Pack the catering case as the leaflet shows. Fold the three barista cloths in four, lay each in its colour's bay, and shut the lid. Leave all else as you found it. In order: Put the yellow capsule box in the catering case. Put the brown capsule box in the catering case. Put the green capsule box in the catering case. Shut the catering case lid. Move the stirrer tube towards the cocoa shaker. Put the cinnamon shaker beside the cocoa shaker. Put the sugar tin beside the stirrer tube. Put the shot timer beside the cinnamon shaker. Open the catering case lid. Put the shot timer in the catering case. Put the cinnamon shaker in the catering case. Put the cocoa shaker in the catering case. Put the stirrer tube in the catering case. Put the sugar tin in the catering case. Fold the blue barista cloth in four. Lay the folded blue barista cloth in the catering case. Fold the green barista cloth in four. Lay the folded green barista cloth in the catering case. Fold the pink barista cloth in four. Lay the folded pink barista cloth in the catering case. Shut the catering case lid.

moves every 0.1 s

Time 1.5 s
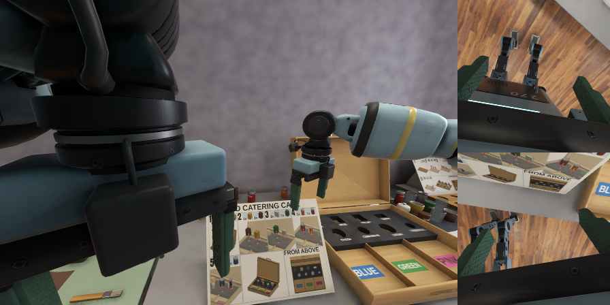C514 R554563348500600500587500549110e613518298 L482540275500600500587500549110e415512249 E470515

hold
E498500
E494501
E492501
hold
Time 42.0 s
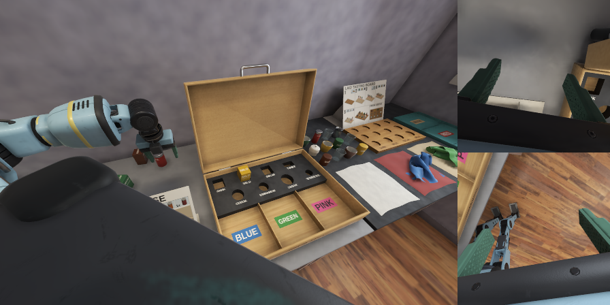C542 R638557272500600500590500456110e622502196 L431611360495598519597499526081e372551304 E526543

L453505516505502502500
L453505516505502502500
L454505515505501501504
L454505516505501501500
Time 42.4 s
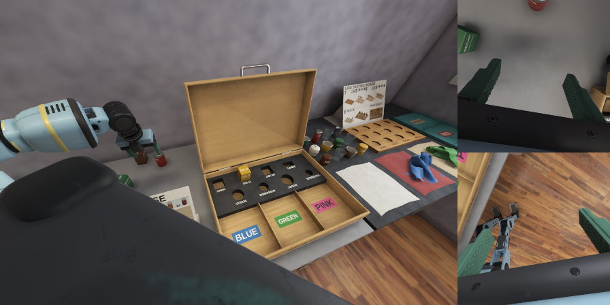C542 R638556272500600500590500456110e622502196 L411613367494596527597499523082e365548294 E526543

L455506517505502502500
L458508519504502502500
L462510522504501501500
L469514527504500500500
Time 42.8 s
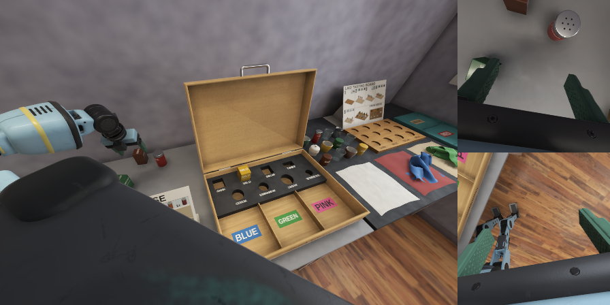C542 R638556272500600500590500456110e622502196 L392616375493594533598500521085e364546290 E526543

L474518532503500501500
L475522534502500501503
L476523535502500501500
L477524536502500501495
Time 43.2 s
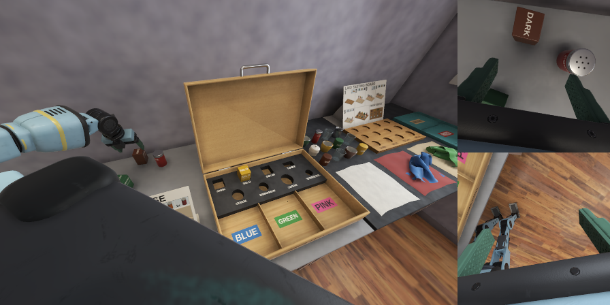C542 R638557272500600500590500456110e622502196 L382624388492593536598500521088e368551299 E526543

L480523534502500500500
L489515521502500500500
hold
hold
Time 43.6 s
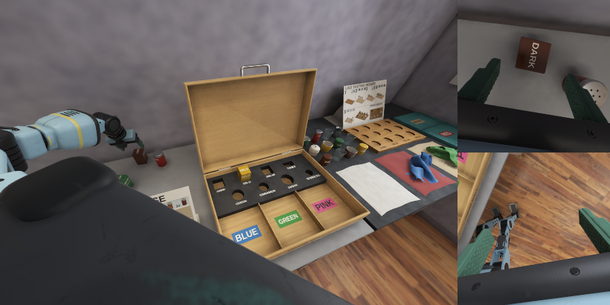C543 R638556272500600500590500456110e622502196 L375632399492592538598500521083e373555306 E526543

hold
hold
hold
hold
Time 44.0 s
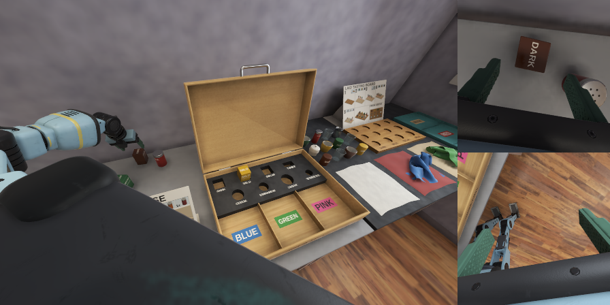C542 R638556272500600500590500456110e622502196 L375632399492592538598500521083e373555306 E526543

L499513504500499500503
L497526509500499500495
L497531511
L497530511500500500496
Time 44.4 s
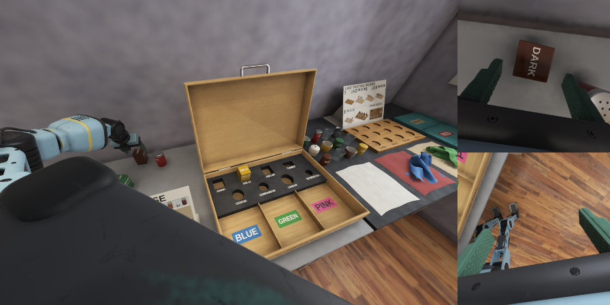C542 R638557272500600500590500456110e622502196 L374641402492592538598500521078e378560310 E526543

L497530511
L497527511
L498516507
L499505503
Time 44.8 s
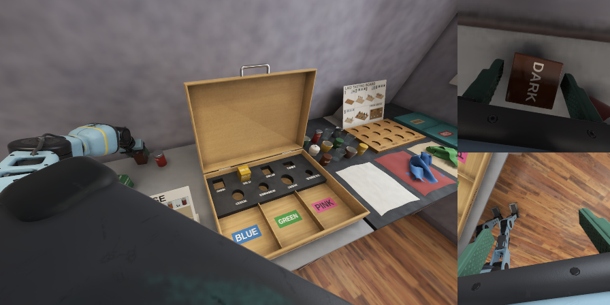C542 R638556272500600500590500456110e622502196 L373652406492592538598500521075e386568316 E526543

hold
hold
L500500499501500500494
hold
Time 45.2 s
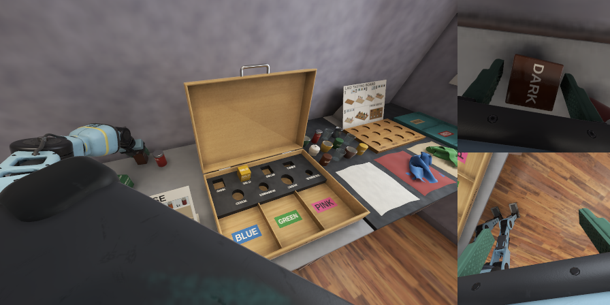C542 R638556272500600500590500456110e622502196 L373652407492592538598500521069e386568316 E526543

L500500500500500500494
hold
L500500500500500500494
hold
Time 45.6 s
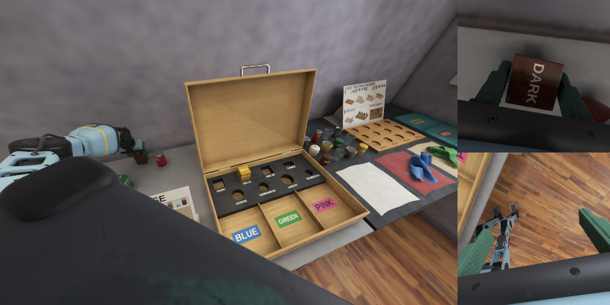C542 R638556272500600500590500456110e622502196 L373652407492592538598500521058e386568316 E526543

L500500500500500500494
hold
L500500500500500500494
hold
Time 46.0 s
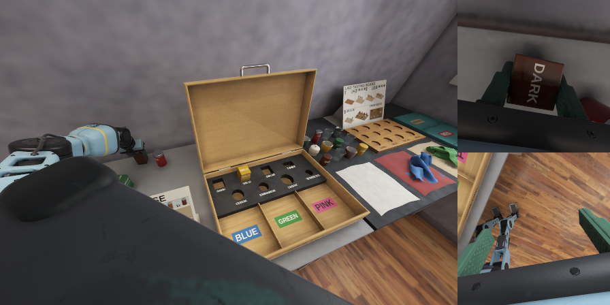C542 R638556272500600500590500456110e622502196 L373652407492592538598500521050e386568316 E526543

hold
L500500500500500500494
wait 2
L502479498
L504459494
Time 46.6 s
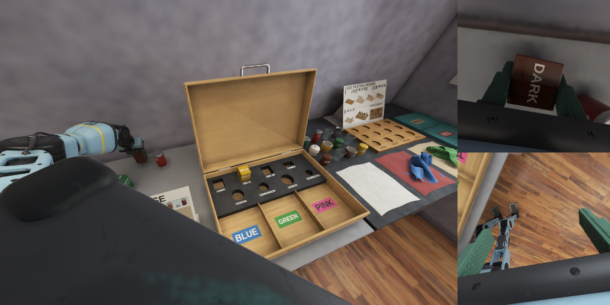C543 R638557272500600500590500456110e622502196 L374648406492592538598500521049e384566315 E526543

L505452488500502500500
L509456483499505500500
L512460476499509500500
L516464470500512500500
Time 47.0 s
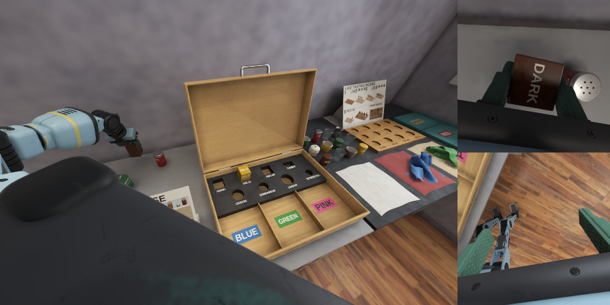C542 R638557272500600500590500456110e622502196 L378627397495592539599501512049e372555305 E526543

L519467468500514500500
L521470469499514499500
L526476471499515499500
L531483472499516500500
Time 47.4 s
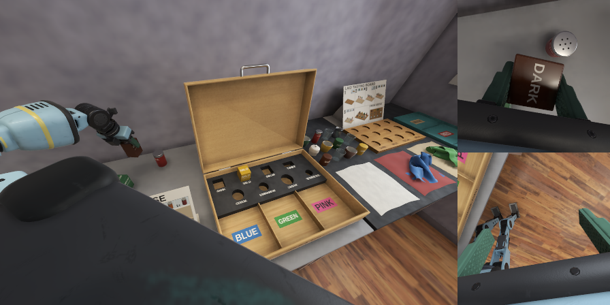C542 R638556272500600500590500456110e622502196 L388615384503592539599501490049e365547292 E526543

L536489474499517500500e493495484
L538492475500517500500e495498488
L539492476500517499500
L539493476499517499500
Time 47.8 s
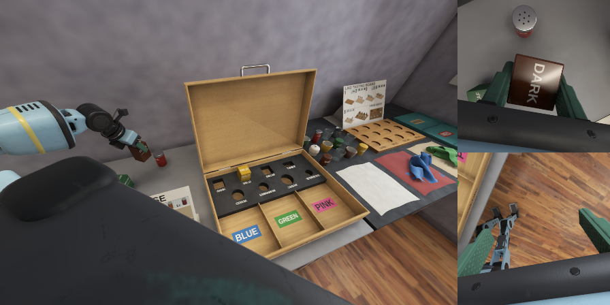C542 R638557272500600500590500456110e622502196 L405611373513592537594500465049e362545286 E526543

L539493477499517500500
L540494477500517500500
L539495476500517500500
L539496476500517500500
